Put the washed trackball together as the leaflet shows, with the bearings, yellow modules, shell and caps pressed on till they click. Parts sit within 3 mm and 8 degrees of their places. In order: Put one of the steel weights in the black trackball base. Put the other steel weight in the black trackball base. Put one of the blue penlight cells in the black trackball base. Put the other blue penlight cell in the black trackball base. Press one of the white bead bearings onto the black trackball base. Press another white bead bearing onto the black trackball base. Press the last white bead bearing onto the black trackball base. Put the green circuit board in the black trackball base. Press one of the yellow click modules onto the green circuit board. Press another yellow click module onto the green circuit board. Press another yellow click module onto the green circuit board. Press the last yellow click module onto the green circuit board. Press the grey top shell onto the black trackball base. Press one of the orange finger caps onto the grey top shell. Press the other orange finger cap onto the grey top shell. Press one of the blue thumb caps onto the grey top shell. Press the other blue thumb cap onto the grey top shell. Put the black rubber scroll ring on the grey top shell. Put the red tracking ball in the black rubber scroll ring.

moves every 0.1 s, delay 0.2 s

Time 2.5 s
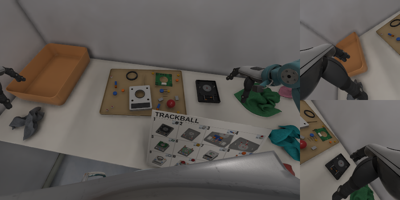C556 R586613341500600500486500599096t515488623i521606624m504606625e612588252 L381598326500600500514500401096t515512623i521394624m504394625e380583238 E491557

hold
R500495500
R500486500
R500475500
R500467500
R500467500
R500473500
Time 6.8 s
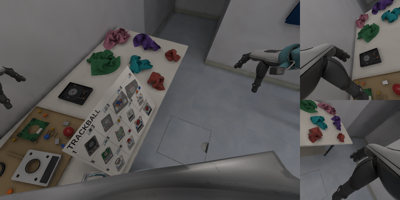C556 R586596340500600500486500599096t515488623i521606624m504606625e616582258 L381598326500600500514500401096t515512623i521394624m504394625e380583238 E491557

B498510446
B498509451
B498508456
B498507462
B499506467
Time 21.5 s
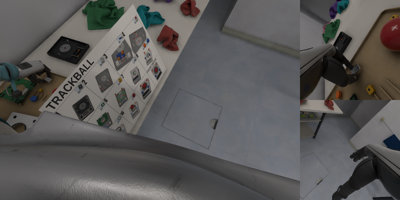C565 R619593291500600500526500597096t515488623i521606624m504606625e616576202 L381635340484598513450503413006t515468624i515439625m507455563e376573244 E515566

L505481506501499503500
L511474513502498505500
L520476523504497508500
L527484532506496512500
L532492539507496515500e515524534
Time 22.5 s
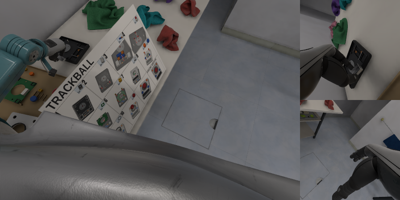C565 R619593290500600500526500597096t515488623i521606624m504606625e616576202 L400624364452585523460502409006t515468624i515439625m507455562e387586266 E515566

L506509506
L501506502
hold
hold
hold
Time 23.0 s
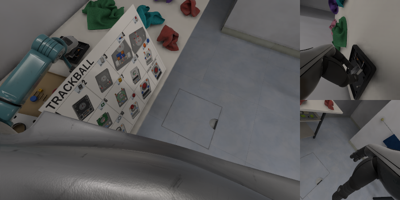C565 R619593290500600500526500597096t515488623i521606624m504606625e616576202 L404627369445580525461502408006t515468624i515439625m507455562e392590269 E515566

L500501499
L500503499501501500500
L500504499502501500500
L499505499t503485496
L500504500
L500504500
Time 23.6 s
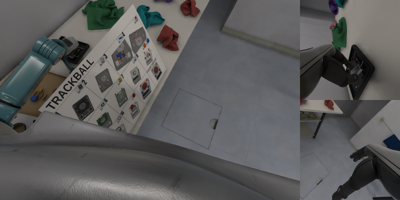C565 R619593290500600500526500597096t515488623i521606624m504606625e616576202 L404628369446580527460503408006t515468624i515439625m507455562e392590268 E515566

L500504500
L500504500
L500504500
L500504500
L500504500
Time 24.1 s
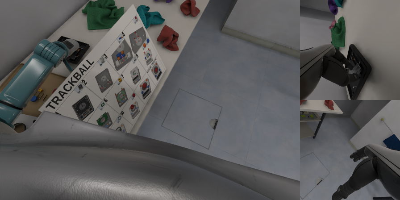C565 R619593290500600500526500597096t515488623i521606624m504606625e616576202 L404631369446580526460503408006t516468624i515439625m507455562e393591268 E515566

L500504500
L500504500
L501505500t501485495
L500499500
hold
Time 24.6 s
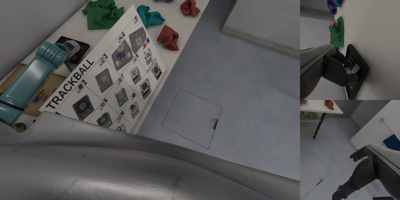C565 R619593291500600500526500597096t515488623i521606624m504606625e616576202 L404632369446580527460504408006t516468624i515439625m507455562e394591268 E515566

hold
L500500500
hold
hold
Lt501491497i502509497
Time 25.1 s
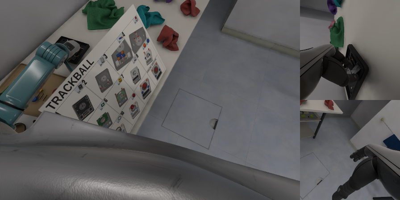C565 R619593290500600500526500597096t515488623i521606624m504606625e616576202 L404632369446580527460503408006t515468624i515439625m507455562e393591268 E515566

Lt500498500i500502500
Lt500501500i500499500
Lt500501500i500499500
Lt500502500i500498500
Lt500502500i500498500
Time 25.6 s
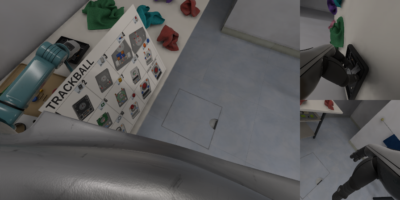C565 R619593290500600500526500597096t515488623i521606624m504606625e616576202 L404632369446580527460503408009t515470624i515437625m507455562e393591268 E515566

Lt500503500i500497500
Lt500503500m500501504
Li500498500m500501506
Lm500500507
Li500499500m500500503
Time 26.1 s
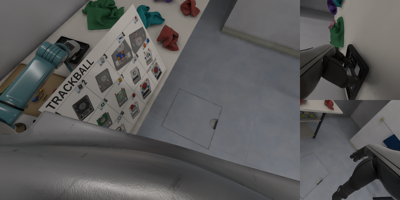C565 R619593290500600500526500597096t515488623i521606624m504606625e616576202 L404632369446580527460504408014t515474624i515433625m507456566e393591268 E515566

Lm500502504
Lm499501504
hold
hold
L500495500m500499502
L500489497499499499500
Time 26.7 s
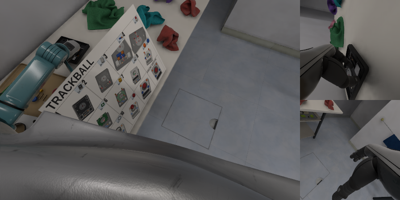C565 R619593290500600500526500597096t515488623i521606624m504606625e616576202 L404632369446580527460503408014t515474624i516432625m506457573e393591268 E515566

L497481489498497497500
L494476479498494494500t500503500i500497500
L490481465496490490500t500509500i500492500
L487490453495486486500
L485496444495484483500
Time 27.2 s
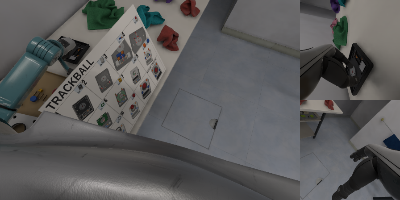C565 R619593290500600500526500597096t515488623i521606624m504606625e616576202 L402624362450584521466504406017t515475624i516430626m506456574e388588262 E515566

L483499439496483482500
L482500437497482481500
L482501437498482481500
L483504440499483482500
L484509445499484484500
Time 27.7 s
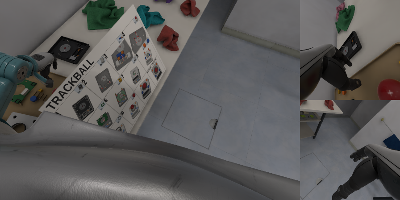C565 R619593290500600500526500597096t515488623i521606624m504606625e616576202 L395622331476597504496503400027t515483624i516424626m506456574e390586232 E515566

L488515458500487488500
L492519472501492492500
L495516485500496496500
L498510494500498498500
hold
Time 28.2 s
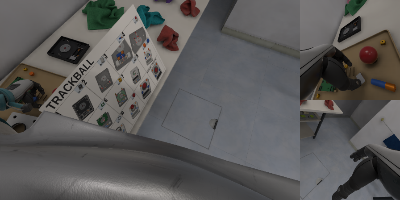C565 R619593290500600500526500597096t515488623i521606624m504606625e616576202 L389629308498600502519502402028t515483624i516424626m506456574e400583212 E515566

hold
hold
L500505501
L500509501
L500509500
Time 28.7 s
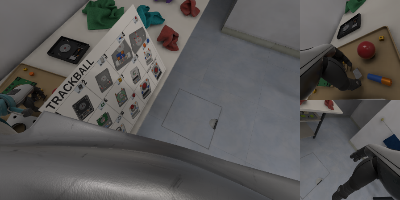C565 R619593290500600500526500597096t515488623i521606624m504606625e616576202 L389631308499600502520502402028t515483624i516424626m506456574e401583211 E515566

L500507500
L500506500
L500505500
L500503500
hold
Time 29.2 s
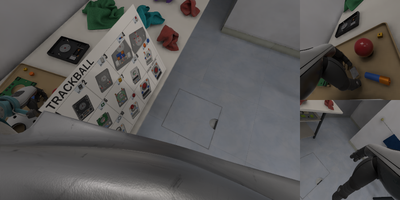C565 R619593290500600500526500597096t515488623i521606624m504606625e616576202 L389635308499600502520502402028t515483624i516424626m506456574e402584212 E515566

hold
Lt500497500i499503500
Lt500494500i499505500
Li500505500
Lt500495500i500506500
Lt500496500i500506500
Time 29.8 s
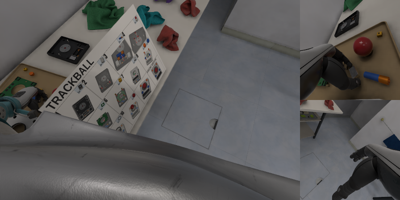C565 R619593290500600500526500597096t515488623i521606624m504606625e616576202 L389635308499600502520502402021t515478624i515428626m506456574e402585212 E515566

Lt500496500i500506500
Lt500496500i500506500
Lt500498499i500504499
Lt500494499i501508498m500500498
Lt501488497i502512496m500500497
Lt501486497i502513496m500500497
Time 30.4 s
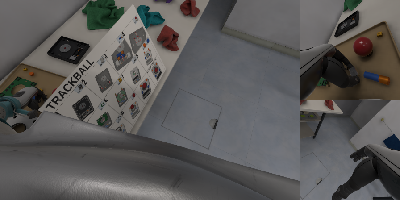C565 R619593290500600500526500597096t515488623i521606624m504606625e616576202 L389635308499600502520502402015t515475624i515434626m506456574e402585212 E515566

Lt501485496i502513496m500500497
Lm500500497
Lm500500497
Lt501487497m500500497
hold
L501495501m500500497
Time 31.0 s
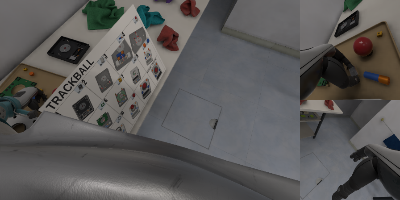C565 R619593290500600500526500597096t515488623i521606624m504606625e616576202 L389635308499600502520502402014t515474624i515434625m506456568e402585212 E515566

L501489503
L502476511499500500500t501486497m500500497
L505463522
L510455538
L513454551499500499500m500499499
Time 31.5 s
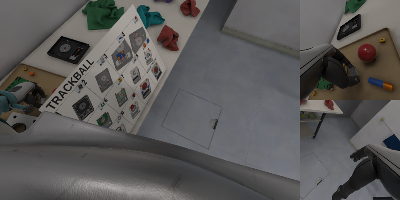C565 R619593291500600500526500597096t515488623i521606624m504606625e616576202 L390626313499600501520501402014t515474624i515435625m506456564e397585217 E515566

L515453560
L516454563498500500500
L517462564
L517472565499499500500
L516484565499497500500e499479570
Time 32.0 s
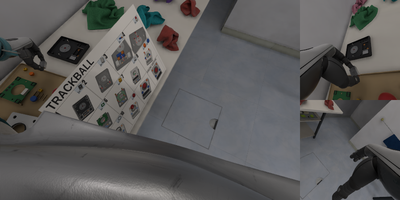C565 R619593290500600500526500597096t515488623i521606624m504606625e616576202 L399602344500600498520499402014t515474624i515434625m506455563e382581257 E515566

L515494564500495499500e513486564
L516500563500492499500e526495560
L516501561500491499500
L516501553500491500500
L514501542501493500500
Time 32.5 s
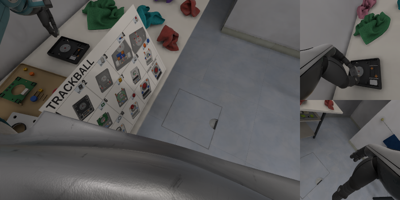C565 R619593290500600500526500597096t515488623i521606624m504606625e616576202 L406598377501600495532495405014t515474624i515434625m506455563e390574292 E515566

L510501526501496500500
L506502513501498500500
L504502505
hold
hold
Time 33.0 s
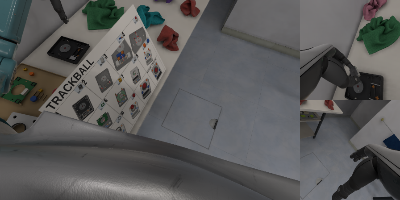C565 R619593291500600500526500597096t515488623i521606624m504606625e616576202 L410598390501600495540495408014t515474624i515434625m506455563e400572303 E515566

hold
hold
hold
Le495496500
Le487487499
Le483480499
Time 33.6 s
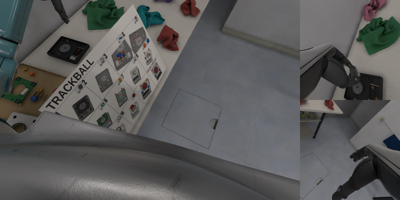C565 R619593290500600500526500597096t515488623i521606624m504606625e616576202 L410598390501600496539496408014t515474624i515435625m506455563e399572303 E515566

L499499501e483478499
Lt502486497e485479500
Le487479500
Le488479499
Le490479500
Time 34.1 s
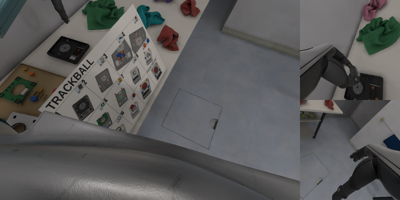C565 R619593290500600500526500597096t515488623i521606624m504606625e616576202 L410598390501600496539496408014t516474625i515435625m506455563e391561303 E515566

Le491480500
L500499500e493481501
Le495483501
hold
hold
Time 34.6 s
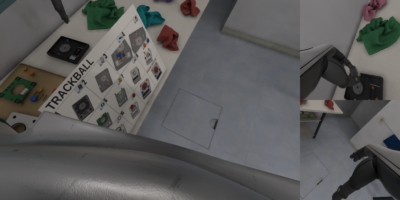C565 R619593290500600500526500597096t515488623i521606624m504606625e616576202 L410598390501600496539496408014t516474625i515434625m506455563e387551303 E515566

hold
hold
L499502500500498500500
L499506500499495500500e502499502
L500516500497489499500
L500525500496481497500
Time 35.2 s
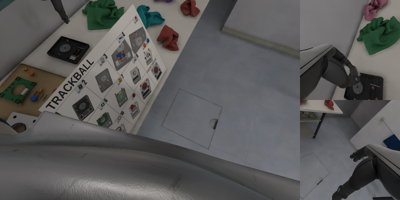C565 R619593290500600500526500597096t515488623i521606624m504606625e616576202 L410599390502600495542495409014t516474625i515434625m506455563e387550304 E515566

L500533500494473495500
L499537501494467494500
L499539500494466494500
L499539499495468494500
L499534499497476495500
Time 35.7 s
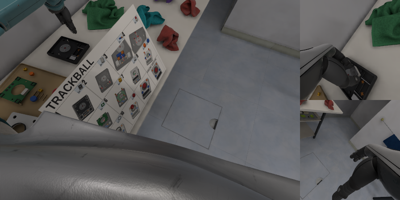C565 R619593290500600500526500597096t515488623i521606624m504606625e616576202 L410617390515598489579481442014t516474625i515434625m506455563e399558311 E515566

L499529500498485497500
L499519500499492498500
L500510500
hold
hold
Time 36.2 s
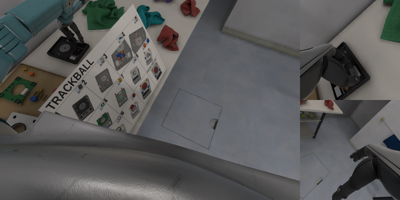C565 R619593290500600500526500597096t515488623i521606624m504606625e616576202 L410630390524597490590474466014t516474625i515434625m506455563e408563315 E515566

hold
L500501500500501500500
L501502499499503500500
L501503499498503499500
L501504500
L500504501
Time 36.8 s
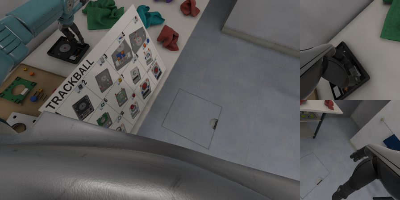C565 R619593290500600500526500597096t515488623i521606624m504606625e616576202 L410631389524596489589474463014t516474625i515434625m506455563e408563315 E515566

L500504500
L500503500
L500503500
L500504500
L500504500
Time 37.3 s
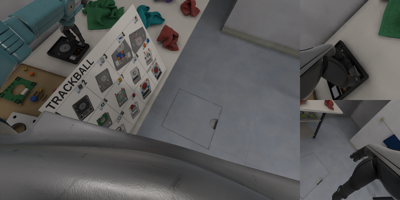C565 R619593290500600500526500597096t515488623i521606624m504606625e616576202 L410633390525596488589473463014t516474625i515434625m506455563e409563315 E515566

L500504500
L500504500
L500500500
Lt501486496i502512497
hold
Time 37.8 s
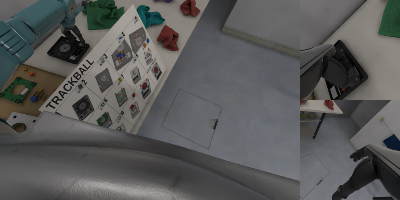C565 R619593291500600500526500597096t515488623i521606624m504606625e616576202 L410634390525596488589473463014t516474625i515435625m506455563e410564315 E515566

hold
hold
hold
Lt500490498i501509498
Lt500497499i500503499
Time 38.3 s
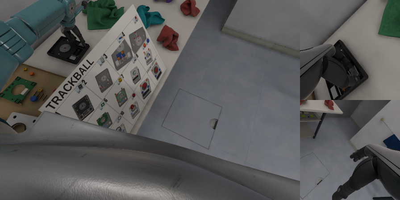C565 R619593290500600500526500597096t515488623i521606624m504606625e616576202 L410634390525596488589473463014t516474624i516434625m506455563e410564315 E515566

Lt500501500i500499500
Lt500501500i500499500
Lt500501500i500498500
Lt500502500i500497500
Lt500503500i500495500
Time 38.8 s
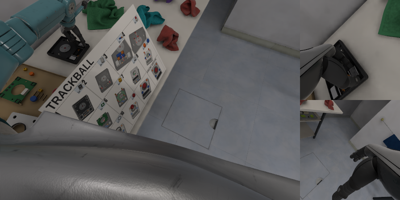C565 R619593290500600500526500597096t515488623i521606624m504606625e616576202 L410634390525596488589473463017t516476625i516433625m506455563e410564315 E515566

Li500494501
Li500494501
Li500493501
hold
Li500493501
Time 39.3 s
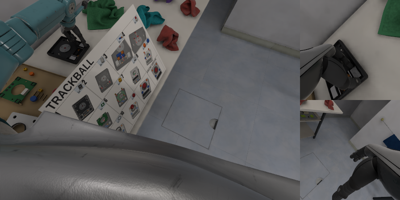C565 R619593291500600500526500597096t515488623i521606624m504606625e616576202 L411634390525596488589473463021t516479624i516431625m506455563e410564315 E515566

Li500492501
hold
Li500492500
L499500500
L499496500
L498491500i500494501
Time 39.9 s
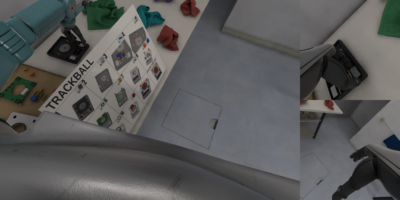C565 R619593290500600500526500597096t515488623i521606624m504606625e616576202 L411634390525596488589473463023t516479624i516428625m506455563e410564315 E515566

L499488500
L500489500i499502500m500501504
L500494500t500499500i499505500m500500506
Lm500500506
Li500503500m500500506
